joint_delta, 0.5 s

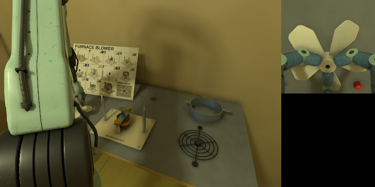R joints -43 35 104 -8 35 -9, 341 344 51, -1 0 -100, 52 86 0, 21, tips 0 -19 132, 16 9 132, -16 8 132. Torso joints 280. Base. Camera -113 -190 526, 78 34 -53, 39 -92 0

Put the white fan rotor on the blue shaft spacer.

R524363522521614487485t500505497i492496495m508496495 B500500500
